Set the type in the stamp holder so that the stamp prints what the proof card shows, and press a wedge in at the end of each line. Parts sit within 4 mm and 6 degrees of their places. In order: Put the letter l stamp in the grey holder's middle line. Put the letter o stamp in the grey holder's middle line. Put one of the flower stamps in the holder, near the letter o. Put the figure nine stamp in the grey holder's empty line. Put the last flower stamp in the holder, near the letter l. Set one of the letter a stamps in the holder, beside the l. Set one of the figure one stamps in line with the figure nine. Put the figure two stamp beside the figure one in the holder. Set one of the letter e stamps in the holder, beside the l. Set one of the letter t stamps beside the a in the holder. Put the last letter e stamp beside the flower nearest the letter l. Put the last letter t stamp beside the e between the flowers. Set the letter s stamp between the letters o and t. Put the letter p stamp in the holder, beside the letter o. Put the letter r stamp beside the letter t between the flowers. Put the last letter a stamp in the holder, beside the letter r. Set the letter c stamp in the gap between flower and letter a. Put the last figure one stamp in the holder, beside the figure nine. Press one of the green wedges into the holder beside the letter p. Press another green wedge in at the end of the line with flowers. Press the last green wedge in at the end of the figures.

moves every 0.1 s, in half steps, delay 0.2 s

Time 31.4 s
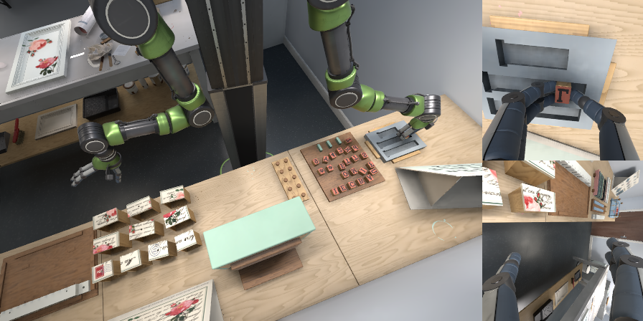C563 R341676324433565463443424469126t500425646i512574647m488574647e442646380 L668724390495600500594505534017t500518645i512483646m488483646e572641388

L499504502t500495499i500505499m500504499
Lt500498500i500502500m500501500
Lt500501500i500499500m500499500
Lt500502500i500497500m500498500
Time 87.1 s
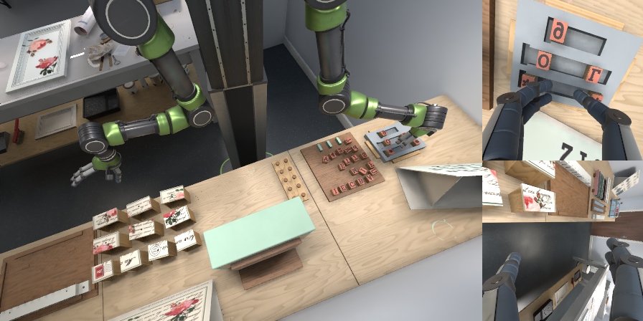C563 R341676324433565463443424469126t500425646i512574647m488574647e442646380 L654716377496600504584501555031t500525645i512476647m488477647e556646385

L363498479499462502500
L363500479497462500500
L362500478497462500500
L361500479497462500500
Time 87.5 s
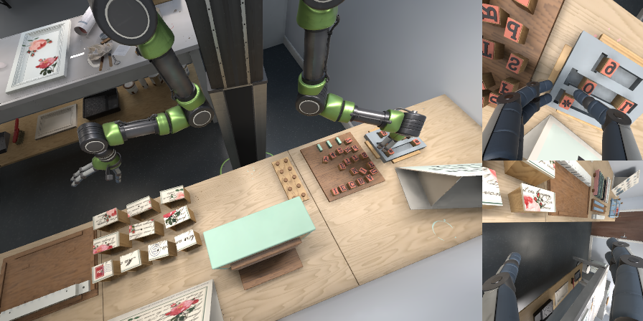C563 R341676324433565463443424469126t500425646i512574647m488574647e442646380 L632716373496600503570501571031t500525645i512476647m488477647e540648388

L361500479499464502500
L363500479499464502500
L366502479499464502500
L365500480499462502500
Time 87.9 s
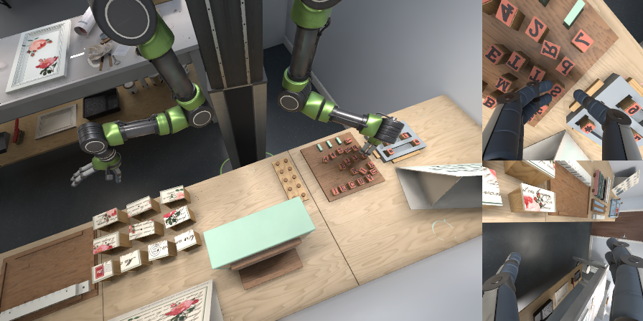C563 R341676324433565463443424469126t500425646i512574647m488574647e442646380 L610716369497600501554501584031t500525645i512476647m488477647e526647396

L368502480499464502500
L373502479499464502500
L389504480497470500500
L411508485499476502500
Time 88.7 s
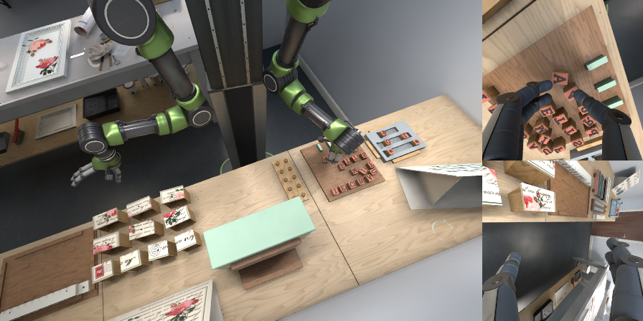C563 R341676324433565463443424469126t500425646i512574647m488574647e442646380 L575717363498600499523501597031t500525645i512476647m488477647e519643412

hold
hold
hold
L497508500499500502500
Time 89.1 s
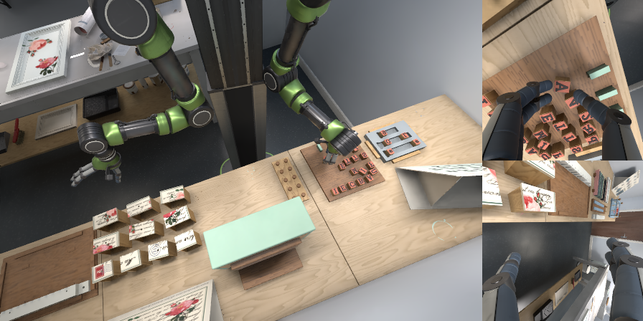C563 R341676324433565463443424469126t500425646i512574647m488574647e442646380 L574718363497600499522502598031t500525645i512476647m488477647e519643412

L496518499
L494526500499502502500
L497530500499502502500
L499526502
L500522500
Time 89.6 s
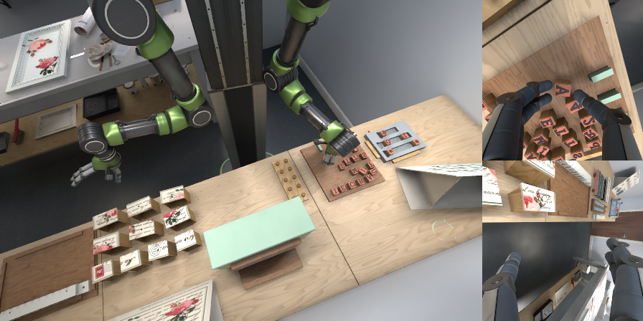C563 R341676324433565463443424469126t500425646i512574647m488574647e442646380 L573721363497600498522503597031t500525645i512476647m488477647e519643412

L500514500
hold
hold
hold
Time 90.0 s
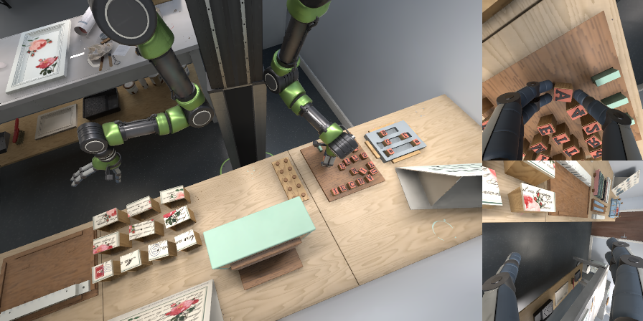C563 R341676324433565463443424469126t500425646i512574647m488574647e442646380 L573724362496600498523503597031t500525645i512476647m488477647e520643412

Lt500496500i500505499m500505499
Lt500495500i500506499m500506499
Li500506500m500506500
Lt500501500i500502500m500501500
Lt500497499i500502499m500502499
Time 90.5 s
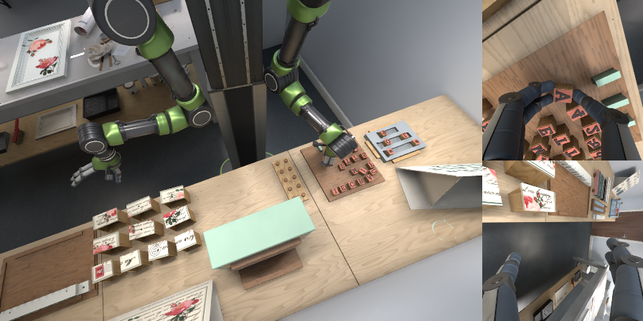C563 R341676324433565463443424469126t500425646i512574647m488574647e442646380 L573724362496600498523503597025t500523646i512480647m488480647e520643412

Lt500493498i500504498m500504498
Lt500490497i500505498m500506498
hold
Li500506498m500506498
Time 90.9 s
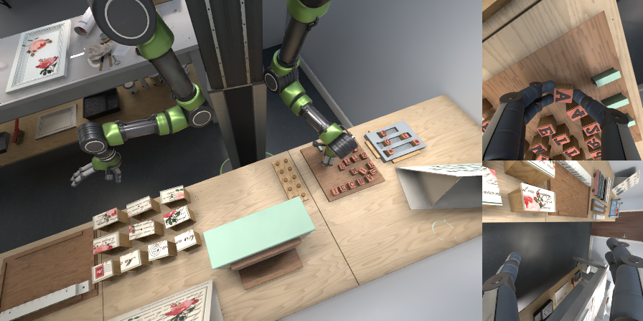C563 R341676324433565463443424469126t500425646i512574647m488574647e442646380 L573724363496600498523503597023t500522645i512481646m488481646e520643412

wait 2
L499488502
L499476502
L499460502
L500450503
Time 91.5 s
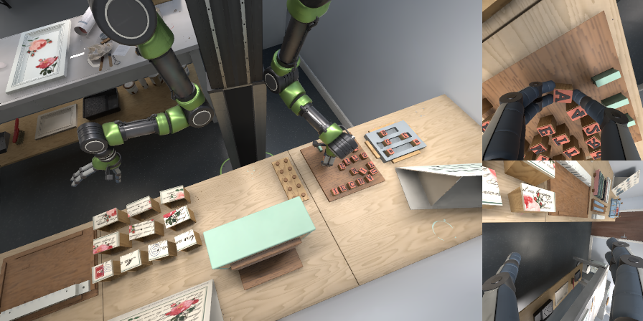C563 R341676324433565463443424469126t500425646i512574647m488574647e442646380 L573722363496600498523503597023t500521645i512481646m488481646e519643412

L503450503500498500500
L506456502497496500500
L510472501493490502500
L517484501487484502500
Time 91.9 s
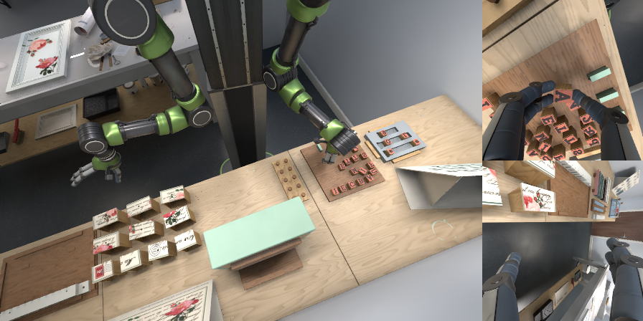C563 R341676324433565463443424469126t500425646i512574647m488574647e442646380 L573715363496600498522503598023t500521645i512481646m488481646e518643413

L526494504485474503500
L534498503482464503500
L539502504482456500500
L541502504482452500500
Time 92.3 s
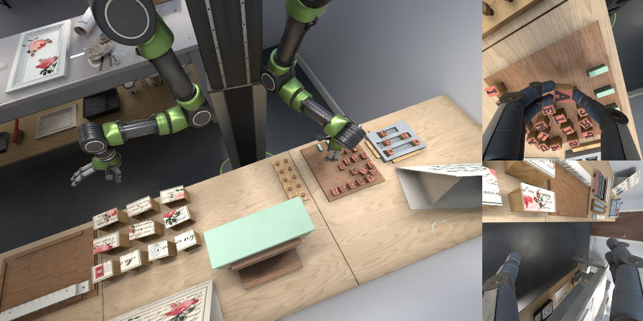C563 R341676324433565463443424469126t500425646i512574647m488574647e442646380 L576713363496599491513510599023t500521645i512481646m488481646e515643410

L544502503483452499500
L544502503483452499500
L543500505484452497500
L543498505485450496500
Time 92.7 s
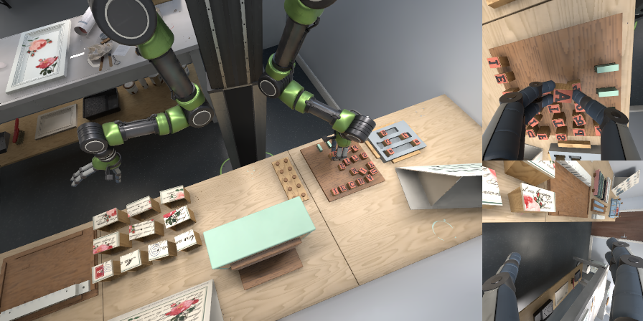C563 R341676324433565463443424469126t500425646i512574647m488574647e442646380 L583713363499598480487520597023t500521645i512481646m488481646e514644404

L545498506488450495500
L545498509490448494500
L545500509491448495500
L543500508491448495500
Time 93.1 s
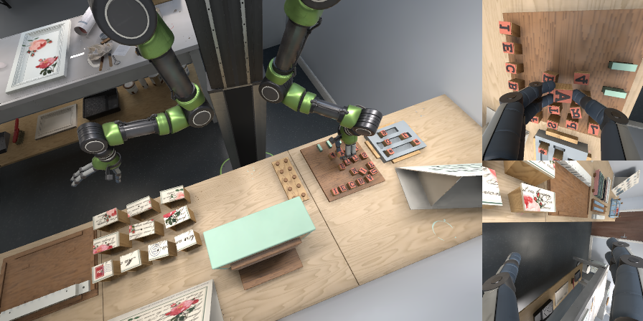C563 R341676324433565463443424469126t500425646i512574647m488574647e442646380 L590713364508596473462528588023t500521645i512481646m488481646e515644400

L543502508494448495500
L542502509494448495500
L541502511495448496500
L542500512494450495500
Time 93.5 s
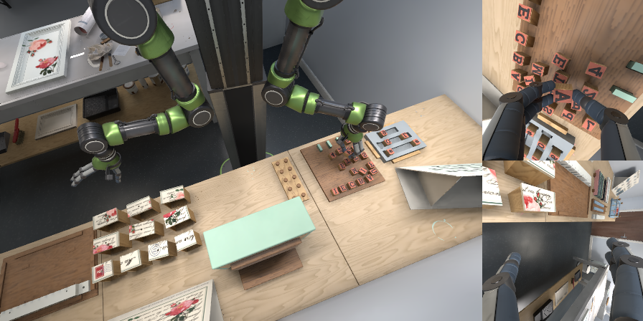C563 R341676324433565463443424469126t500425646i512574647m488574647e442646380 L597713365519594473440533573023t500521645i512481646m488481646e517645397

L542500512495450496500
L542500512498448496500
L541500511500448497500
L541500514498448499500
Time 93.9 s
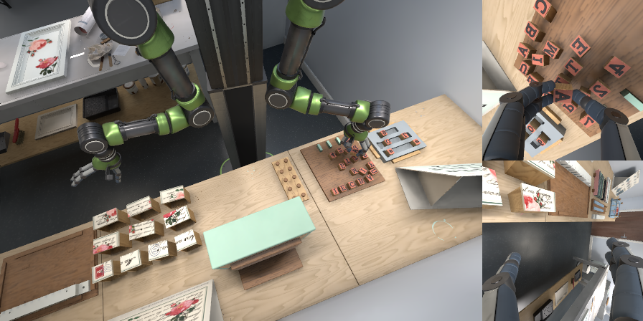C563 R341676324433565463443424469126t500425646i512574647m488574647e442646380 L605714367529593478421536549023t500521645i512481646m488481646e520646394

L539500512498448499500
L541498514500448500500
L542498512500448500500
L544498513500448500500
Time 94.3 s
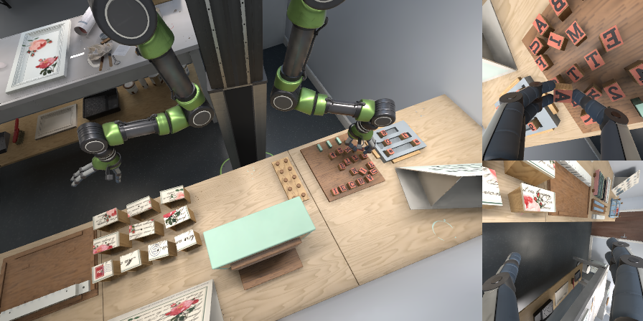C563 R341676324433565463443424469126t500425646i512574647m488574647e442646380 L611714369534593486411537528023t500521645i512481646m488481646e525647392

L542500515500448500500
L541500516500448500500
L542500515500448503500
L542498512499448504500
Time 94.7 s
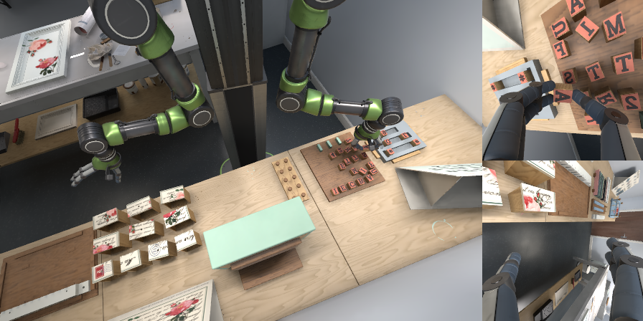C563 R341676324433565463443424469126t500425646i512574647m488574647e442646380 L618713371537593496407537501023t500521645i512481646m488481646e530647391

L544496513498448506500
L544496513496448507500
L542498515495450509500
L544498513495450509500
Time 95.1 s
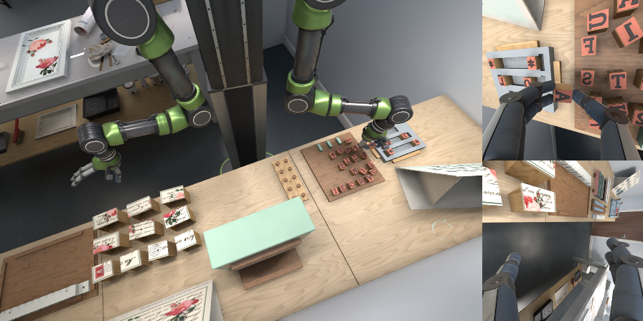C563 R341676324433565463443424469126t500425646i512574647m488574647e442646380 L625713374533594507411534471023t500521645i512481646m488481646e538648389

L541498514495450509500
L541498514496448507500
L540498515494448508500
L541498516494448508500
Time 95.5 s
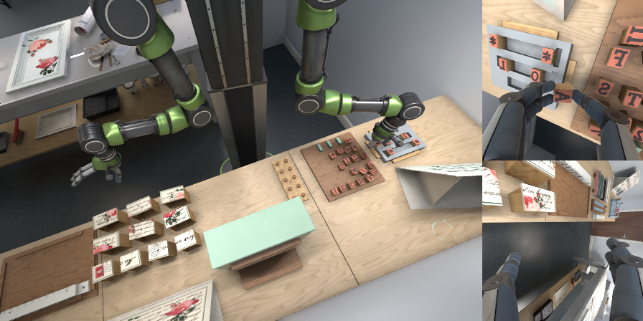C563 R341676324433565463443424469126t500425646i512574647m488574647e442646380 L631713376527596513419529449023t500521645i512481646m488481646e546647388

L540498515491450508500
L541500516489450509500
L541500516488450508500
L540498518488450508500
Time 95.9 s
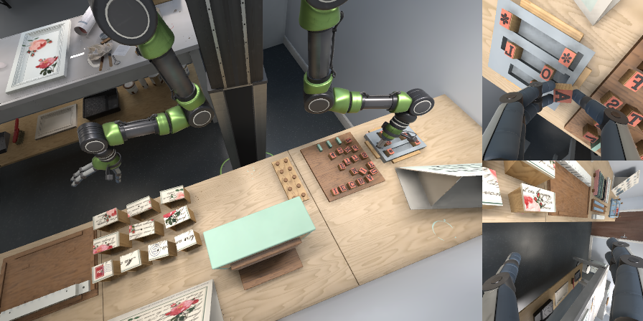C563 R341676324433565463443424469126t500425646i512574647m488574647e442646380 L637713378518597516436524427023t500521645i512481646m488481646e554646388

L540498518488450505500
L541496519488450505500
L540498518489450504500
L541498519487450502500
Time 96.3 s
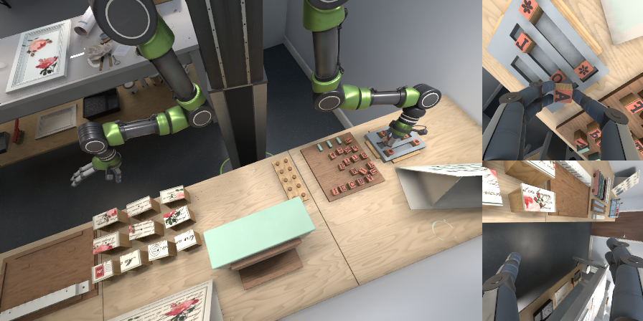C563 R342676324433565463443424469126t500425646i512574647m488574647e442646380 L644714381510599513457516411023t500521645i512481646m488481646e561645390

L540500518487450502500
L541498516489450501500
L540498518490448499500
L541496519493448499500
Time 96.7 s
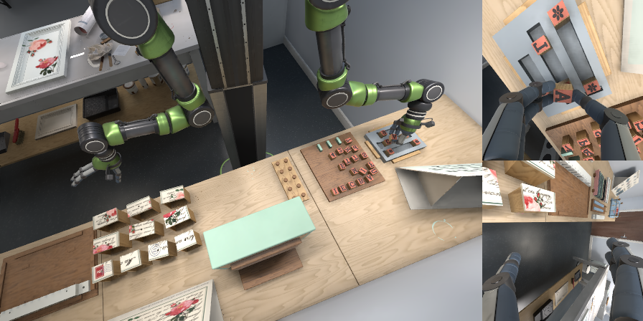C563 R341676324433565463443424469126t500425646i512574647m488574647e442646380 L651714384504600508487508401023t500521645i512481646m488481646e566643391

L540498518493448499500
L537500518494452498500
L532506514496458499500
L527514512497464497500
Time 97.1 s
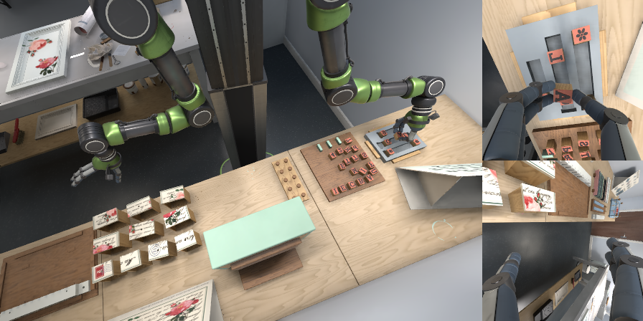C563 R342676324433565463443424469126t500425646i512574647m488574647e442646380 L657714386502600505515504401023t500521645i512481646m488481646e569642393

L518524510498476499500
L510528506498484499500
L505526504
L500522503
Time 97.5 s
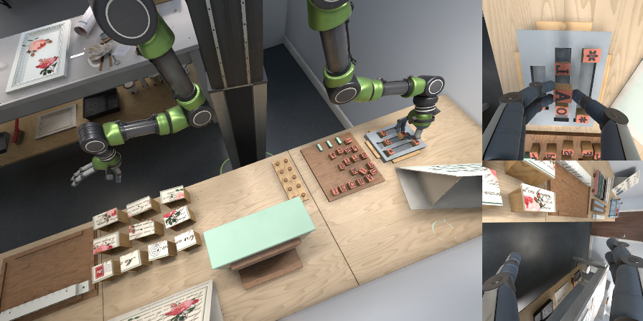C563 R342676324433565463443424469126t500425646i512574647m488574647e442646380 L661716388502600504530503405023t500521645i512481646m488481646e571641393

L499514502
hold
hold
hold
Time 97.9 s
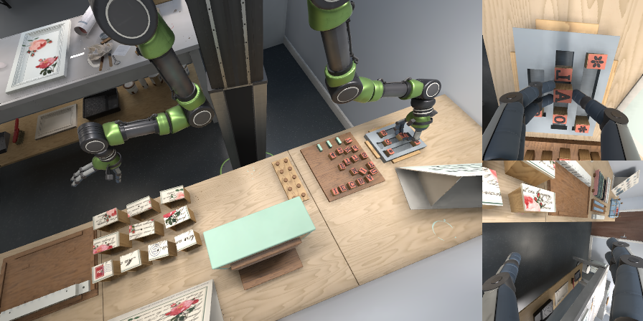C563 R342676324433565463443424469126t500425646i512574647m488574647e442646380 L661720388502600503533503406023t500521645i512481646m488481646e572641393

hold
hold
hold
L497496500
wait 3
L499500502503500500500
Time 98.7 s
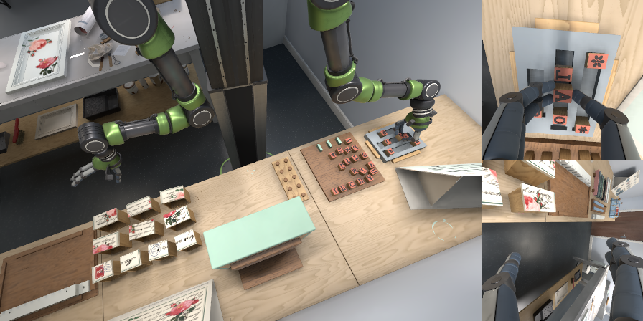C563 R342676324433565463443424469126t500425646i512574647m488574647e442646380 L661720388502600503533503405023t500521645i512481646m488481646e572641393

L499500502507502501500
L500502503514502502500
L502500501519502503500
L501500498519502503500
L500500497
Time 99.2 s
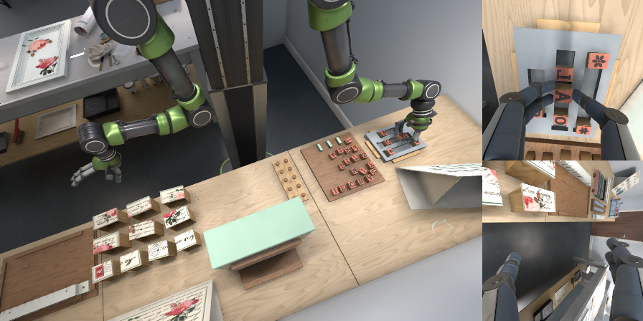C563 R342676324433565463443424469126t500425646i512574647m488574647e442646380 L661720388501600509532508406023t500521645i512481646m488481646e572641392

L498502499
L497502500502500501500
L497502500
hold
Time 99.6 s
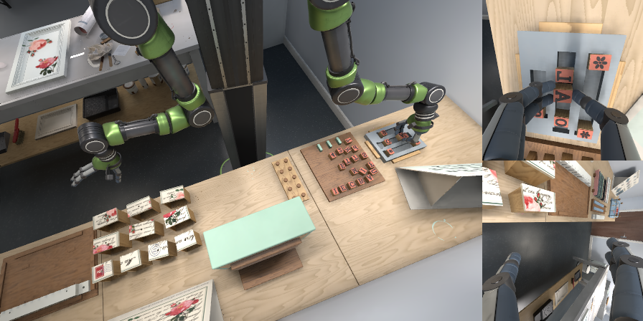C563 R342676324433565463443424469126t500425646i512574647m488574647e442646380 L661721388500599515531514406023t500521645i512481646m488481646e573641392

L498500499
L500502500497500497500
L499502502494500498500
L496504505490500497500
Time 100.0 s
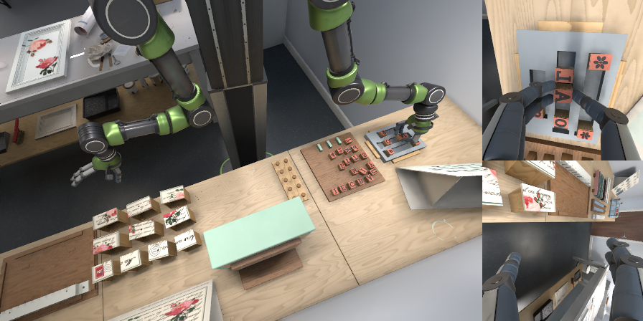C563 R342676324433565463443424469126t500425646i512574647m488574647e442646380 L661721388500599514531514406023t500521645i512481646m488481646e573641392

L496504505488500495500
L498506506488500495500
L498506506488500495500
L500504506
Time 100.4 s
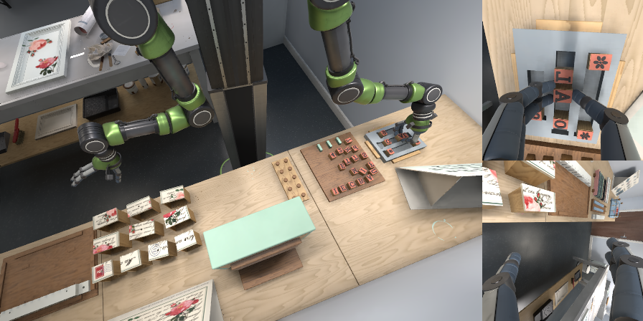C563 R342676324433565463443424469126t500425646i512574647m488574647e442646380 L661722388503600508531507405023t500521645i512481646m488481646e572641393

L502502504
L503500503
L503500503
hold
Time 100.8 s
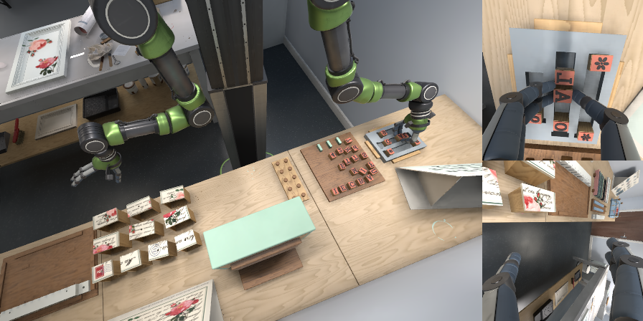C563 R342676324433565463443424469126t500425646i512574647m488574647e442646380 L662723389503600505531504405023t500521645i512481646m488481646e573641393

L500500503
hold
hold
L499500502
L499502502t500494499i500505499m500505499
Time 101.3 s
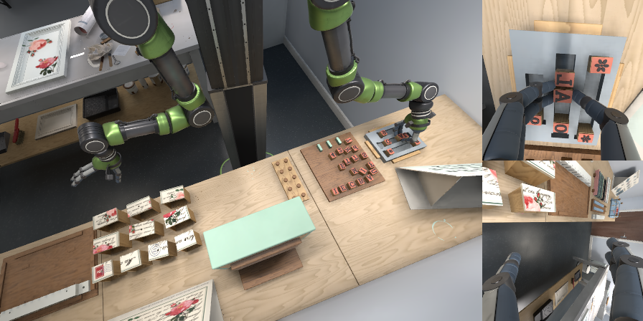C563 R342676324433565463443424469126t500425646i512574647m488574647e442646380 L662723389504600505531504405023t500521645i512481646m488481646e573641393

Lt500498500i500502500m500502500
Lt500501500i500499500m500499500
Lt500502500i500498500m500498500
Lt500502500i500497500m500497500
hold
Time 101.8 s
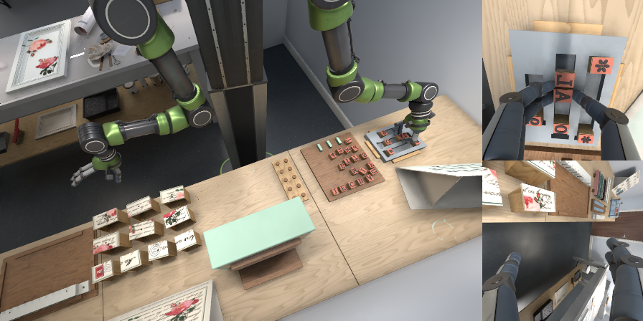C563 R341676324433565463443424469126t500425646i512574647m488574647e442646380 L662723389504600505531504405026t500523645i512479647m488479647e573640393

hold
Lt500502500
hold
hold
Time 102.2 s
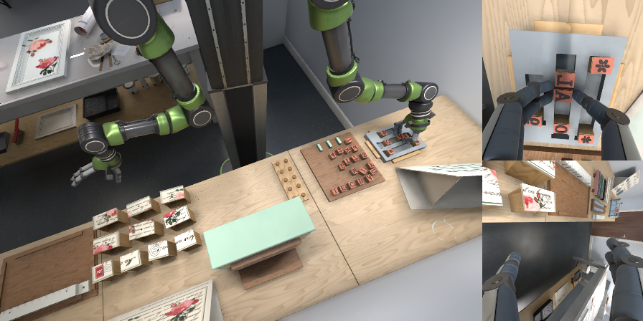C563 R342676324433565463443424469126t500425646i512574647m488574647e442646380 L662723389504600505531504405029t500524645i512477647m488477647e573640394

hold
L497490500
L497480500
L497466500
L496458499i500499500m500499500
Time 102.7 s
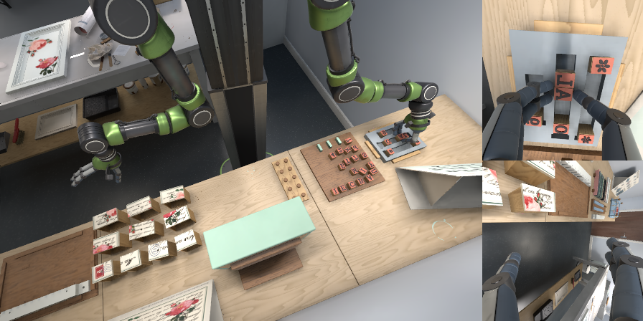C563 R342676324433565463443424469126t500425646i512574647m488574647e442646380 L662723389504600505531504405030t500525645i512477647m488477647e573641393

L486464491500506500500
L476474482499512502500t500497500i500502500m500502500
L459486468499522502500i500503499m500503499
L445492456499530502500i500502500m500502500
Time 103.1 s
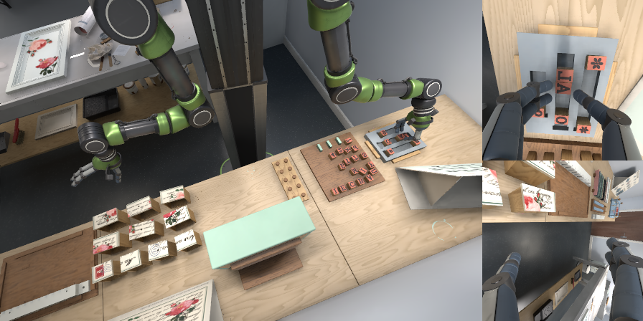C563 R342676324433565463443424469126t500425646i512574647m488574647e442646380 L661717388504600505530504405031t500525645i512477647m488477647e570642393

L430494446499538502500t500498499i500502499m500503499
L420496440499542502500t500501500i500499500m500499500
L414498435500546503500t500500501i500500501m500500501
L412498434500546503500i500500501m500499501
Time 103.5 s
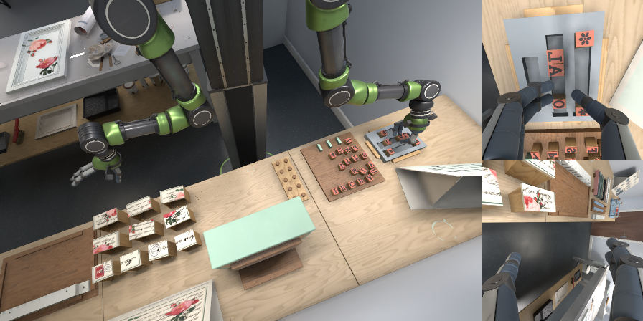C563 R342676324433565463443424469126t500425646i512574647m488574647e442646380 L651716380504600504511504401025t500522645i512479646m488480646e563644391

L409500434500548503500
L409500434499548504500
L408502433499548504500
L411502432499546504500
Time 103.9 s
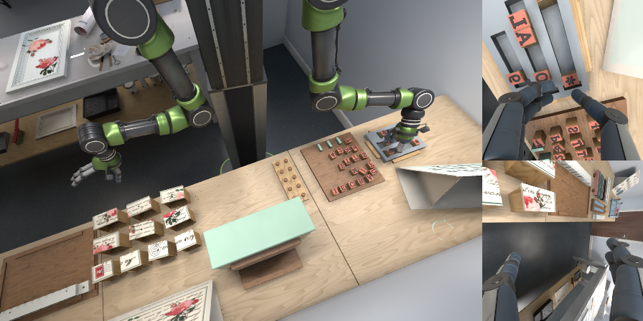C563 R341676324433565463443424469126t500425646i512574647m488574647e442646380 L637716369504600504485504401026t500522646i512479647m488479647e553646389

L411502432500546503500
L412500434500546503500
L417500437500546503500
L423500443500542503500
